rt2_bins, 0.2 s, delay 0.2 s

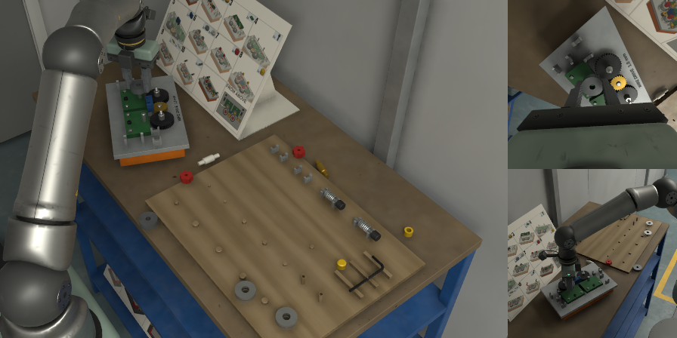R 486 461 101, 0 0 -100, 58 -81 0, 36. Base. Camera -39 -680 1040, 43 56 -71, 80 -61 0

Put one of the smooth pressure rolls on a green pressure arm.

0 128 128 124 128 128 128 191 128 128 128
